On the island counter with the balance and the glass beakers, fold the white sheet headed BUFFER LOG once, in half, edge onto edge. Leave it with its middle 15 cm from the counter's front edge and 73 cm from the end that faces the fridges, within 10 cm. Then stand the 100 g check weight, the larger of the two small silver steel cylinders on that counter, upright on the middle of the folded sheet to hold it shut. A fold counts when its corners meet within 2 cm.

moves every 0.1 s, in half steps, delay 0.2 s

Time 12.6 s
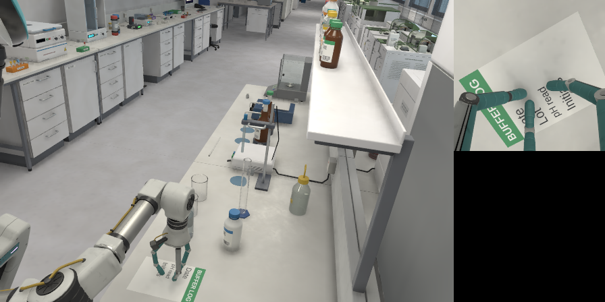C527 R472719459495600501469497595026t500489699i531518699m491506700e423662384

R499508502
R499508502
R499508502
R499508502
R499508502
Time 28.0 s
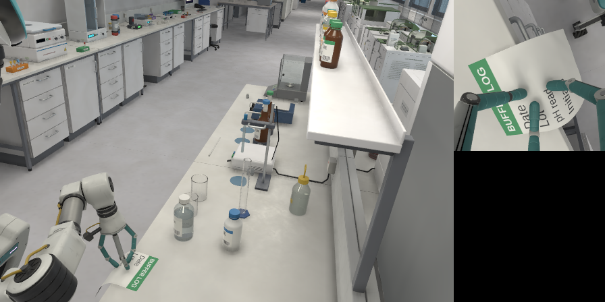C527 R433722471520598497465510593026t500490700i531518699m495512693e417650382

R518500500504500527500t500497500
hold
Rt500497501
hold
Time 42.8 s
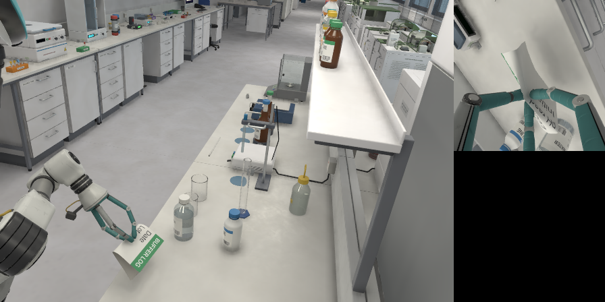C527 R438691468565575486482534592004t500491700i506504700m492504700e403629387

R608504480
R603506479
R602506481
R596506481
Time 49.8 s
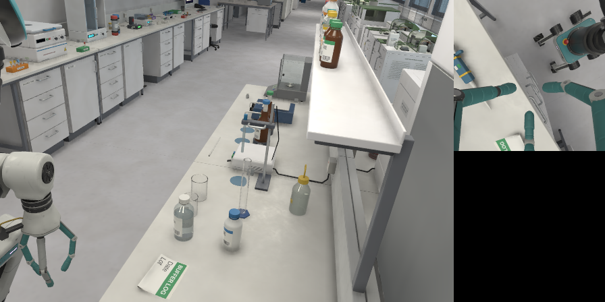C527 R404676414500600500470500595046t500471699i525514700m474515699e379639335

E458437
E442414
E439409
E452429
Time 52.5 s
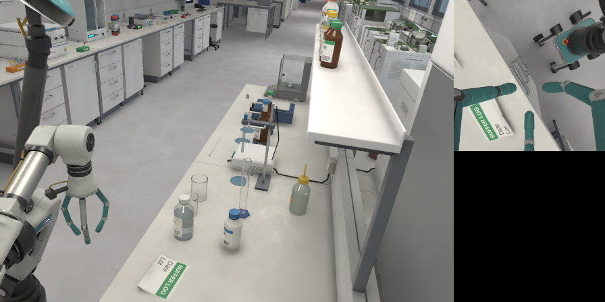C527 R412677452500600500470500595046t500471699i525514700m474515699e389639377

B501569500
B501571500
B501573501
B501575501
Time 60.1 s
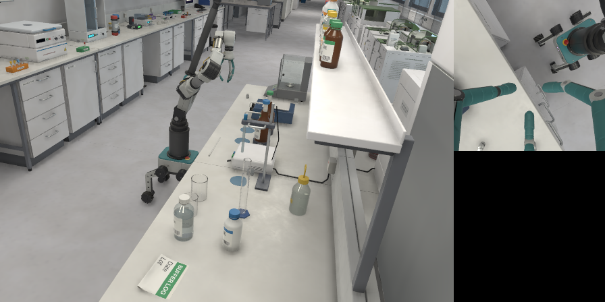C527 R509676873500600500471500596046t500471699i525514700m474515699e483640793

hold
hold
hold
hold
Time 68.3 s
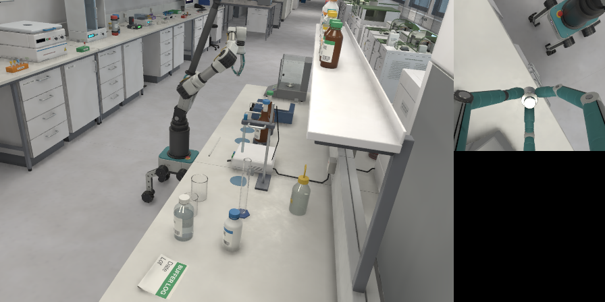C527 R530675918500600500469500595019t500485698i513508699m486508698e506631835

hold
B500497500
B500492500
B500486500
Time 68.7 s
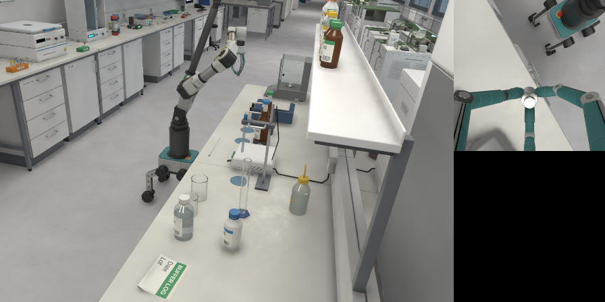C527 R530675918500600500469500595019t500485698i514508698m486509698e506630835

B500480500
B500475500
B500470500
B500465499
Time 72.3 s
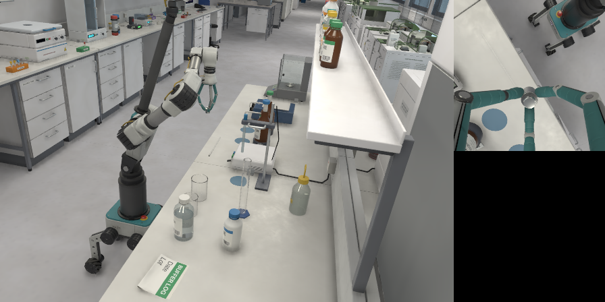C527 R484675715500600500471500596019t500484698i513508698m486508698e458630632

B500483500
B500489500
B500494500
B500497500
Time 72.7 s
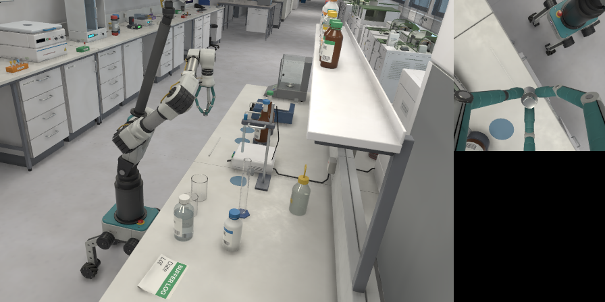C527 R481675704500600500471500596019t500484698i513508698m486508698e456630622

B500494500
B500489500
B500482500
B500476500
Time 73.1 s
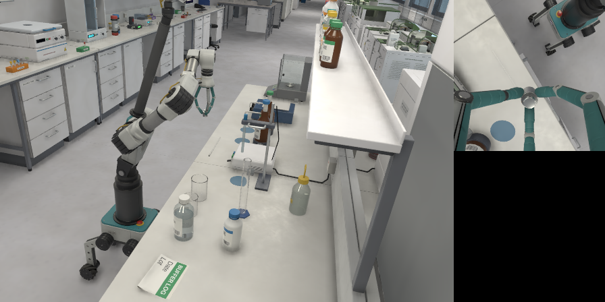C527 R481675703500600500471500596019t500484698i513508698m486508698e456630620

B500470500
B500465500
B500461500
B501457500
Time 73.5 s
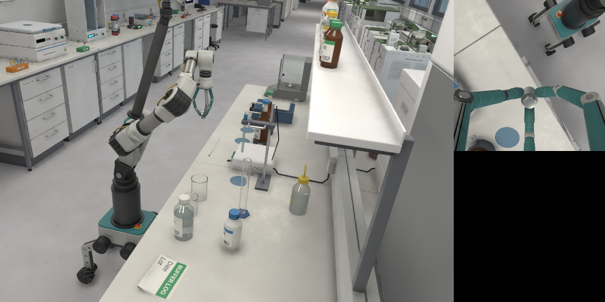C527 R479675694500600500471500596019t500484698i513508698m486508698e453631610

B501452500
B500447500
B500443500
B500439500
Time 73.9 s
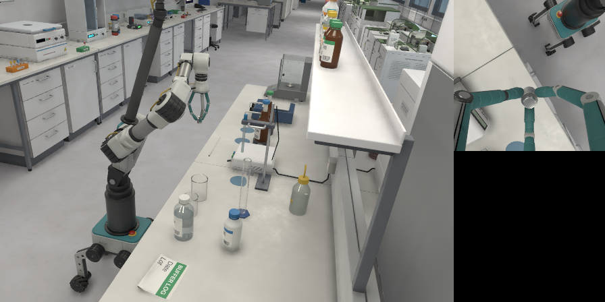C527 R475675678500600500471500596019t500484698i513508698m486508698e449631592

B501436500
Rt500513496i478487489m521490492 B501433501
B501430500
B500428500
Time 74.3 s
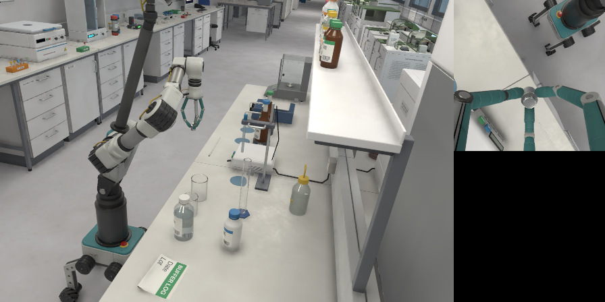C527 R469675651500600500471500596019t500484698i513508698m486508698e443631568

B500426500
B500425500
B501424500
B501423500
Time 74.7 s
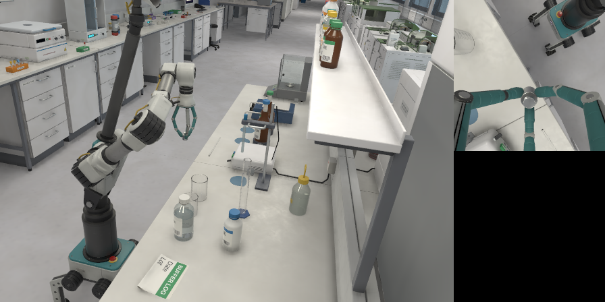C527 R462675622500600500471500596019t500484698i513507698m486508698e436631539

B500423500
B500423500
B500424500
B501425500
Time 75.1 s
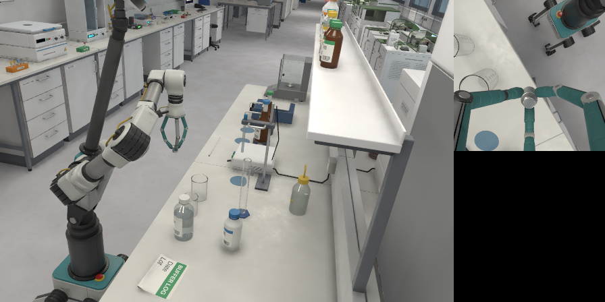C527 R456675594500600500471500596019t500484698i513507698m486508698e429631507

B501427500
B501429500
B500431500
B500434500
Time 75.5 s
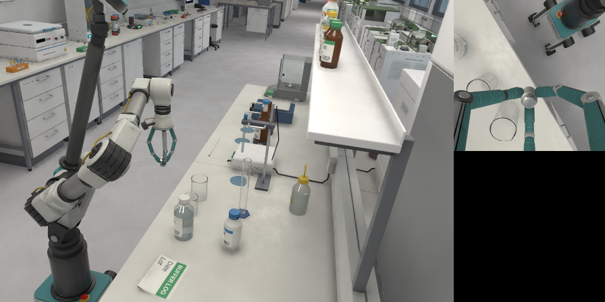C527 R448675563500600500471500596019t500484698i513507698m486508698e422631476

B500437500
B500441500
B500445500
B501449500
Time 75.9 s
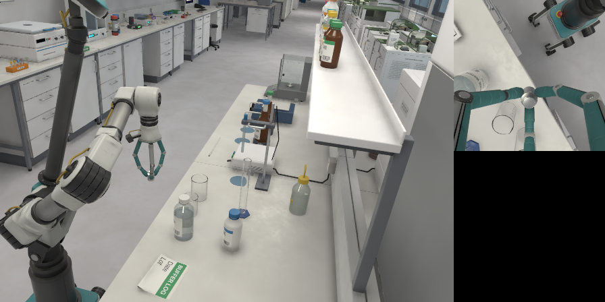C527 R440675532500600500471500596019t500484698i513507698m486508698e415630450

B501453500
B500458500
B500463500
Ri478488490m520490492 B500468500
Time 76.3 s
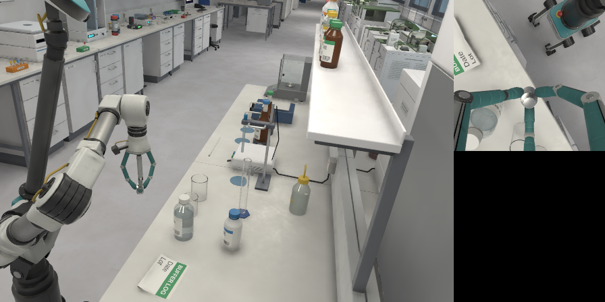C527 R436675513500600500471500596019t500484698i513507698m486508698e410630429

B500474500
B500479500
B501485500
B500491500
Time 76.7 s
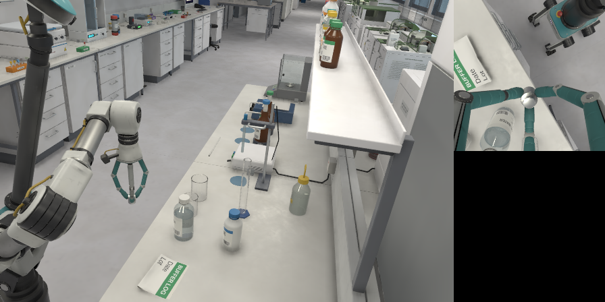C527 R432675498500600500471500596019t500484698i513508698m486508698e407630415

hold
hold
hold
hold
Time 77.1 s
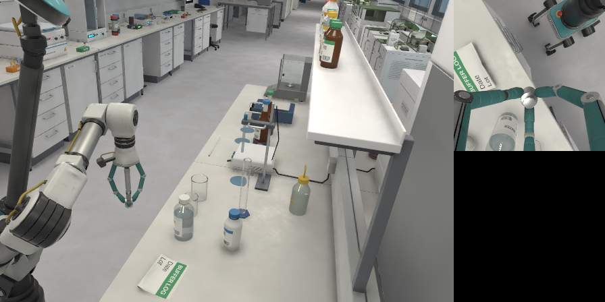C527 R431675493500600500471500596019t500484698i513508698m486508698e406630411

hold
hold
R517512479
R540530457
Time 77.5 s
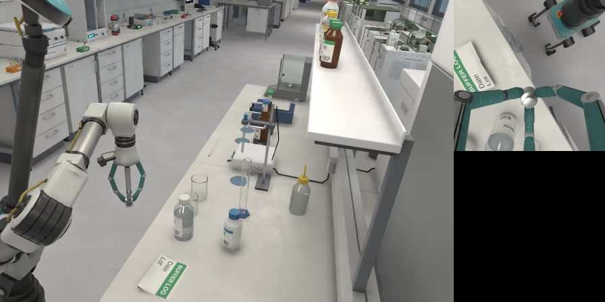C527 R431675494500600500471500596019t500484698i513508698m486508698e406630411

R562548434
R572558423e519554439
R575564421e504542438
R572570423e496532443
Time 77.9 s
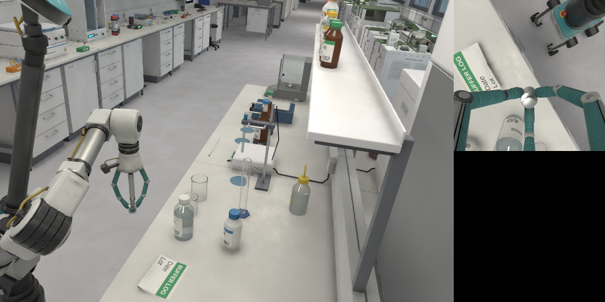C527 R437679488500600500471500596019t500484698i513508698m486508698e408635406

R571576426e499538446
R570582428e507552447
R565584435e511556453
R558580443
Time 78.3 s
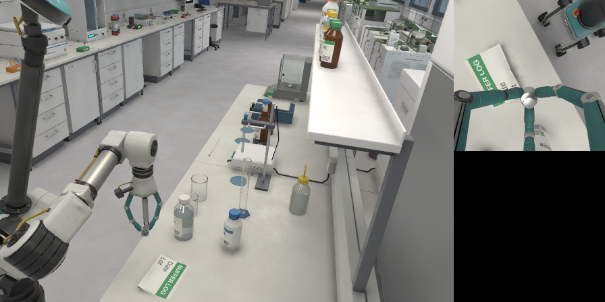C527 R447689476499600500471500596019t500484698i513508698m486508698e408641396

R545566455
R534550466
R520530480
hold
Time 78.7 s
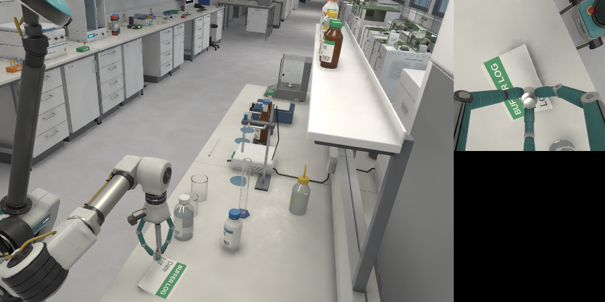C527 R458703465500600500471500596019t500484698i513508698m486508698e410650389

R503502499
hold
hold
R502512505
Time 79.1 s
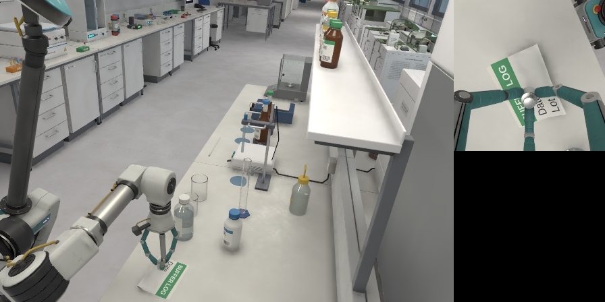C527 R462709461500600500471500596019t500484698i513508698m486508698e410652387

R503528508
R503542508
R502546505
R500538504
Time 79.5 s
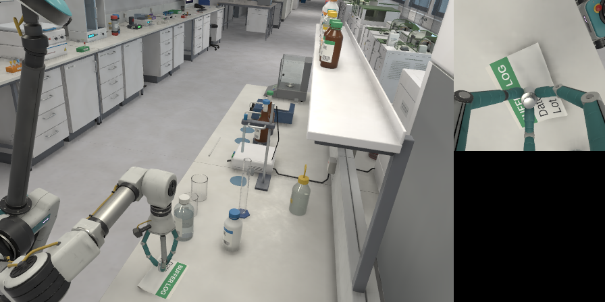C527 R463712461500600500471500596019t500484698i513508698m486508698e411653387

R499528504
R499516504
hold
hold
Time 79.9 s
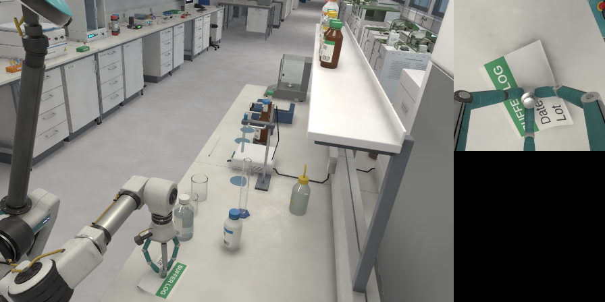C527 R463718462500600500471500596019t500484698i513508698m486508698e412657386

hold
Rt500510497i483491493m516492494
Rt500503499i494497498m505497498
Rt500499500i501500500m499500500
Rt500499500i501501500m499501500
Rt500499500i501501500m499501500
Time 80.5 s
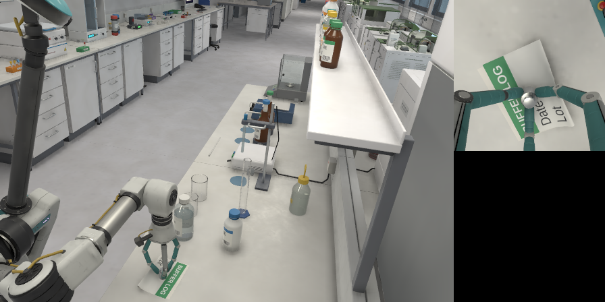C527 R463719462500600500471500596020t500484698i514508698m485508698e413658386

Rt500498500i501501500m499501500
Rt500494500i505503500m495503500
Rt500491501i508504501m493504501
Ri507504501m494504501
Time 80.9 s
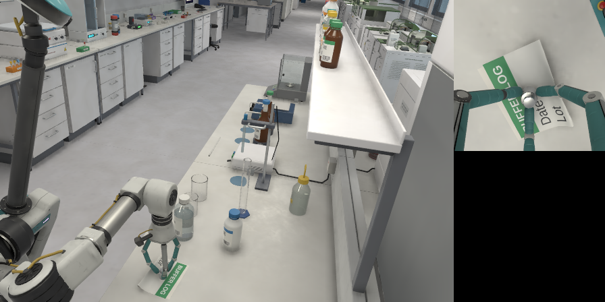C527 R463719462500600500471500596025t500481698i516509698m483509698e413658386

Rt500496501i505503501m496502501
R497494501t500498500e497494501
R497474501m499501500
R497446501t500499500
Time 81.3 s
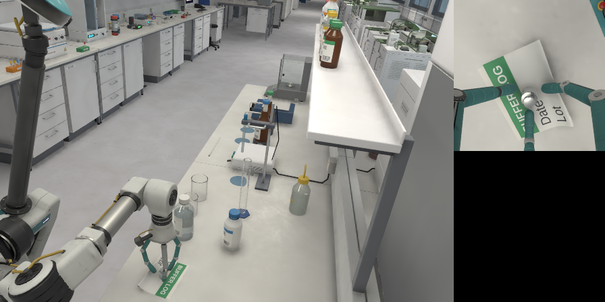C527 R463719462500600500471500596042t500473699i524514699m476514699e413658386

R496414494
R493394485
R485392460e471462491
R479400436e448452474
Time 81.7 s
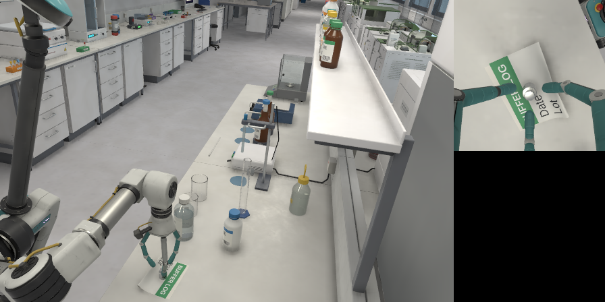C527 R463710461500600500471500596045t500471699i525514699m475515699e411654387

R472412417e434452460
R470420405e432464453
R469428407e445484453
R471436414e452492458
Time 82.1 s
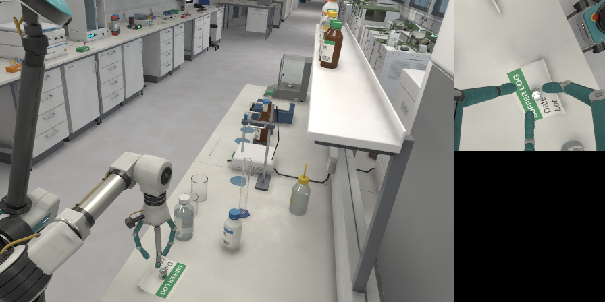C527 R460694450500600500471500596045t500471699i525514699m475515699e404646384

R476446429e458486471
R479458447e458480480
R488474470e469480491
R494486487
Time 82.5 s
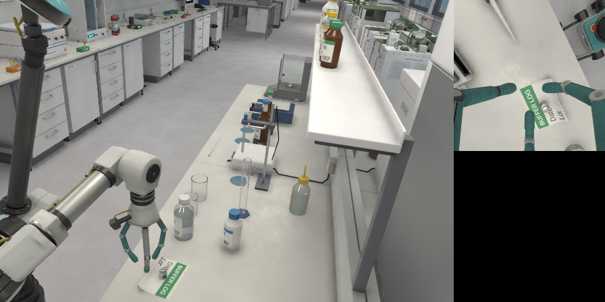C527 R455684436500600501471499596045t500471699i525514699m475515699e394643377

hold
hold
hold
hold
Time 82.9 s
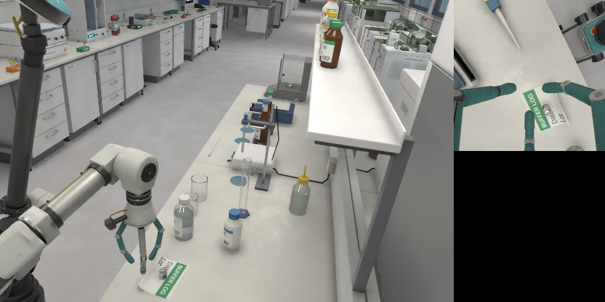C527 R455681433500600500471500596045t500471699i525514699m475515699e390640376

hold
hold
R499498504
hold
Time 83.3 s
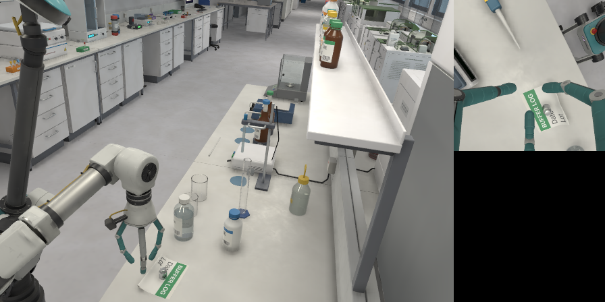C527 R455681433500600500471500596045t500471699i525514699m475515699e390640376

hold
hold
hold
hold
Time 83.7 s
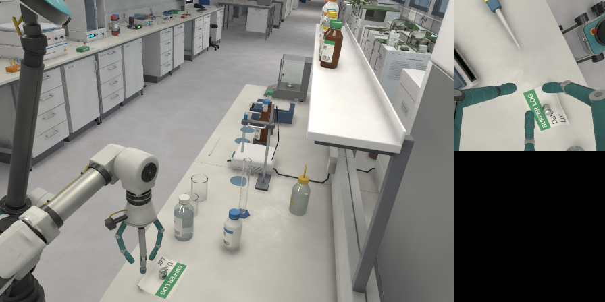C527 R455681433500600500471500596045t500471699i525514699m475515699e390640376

done
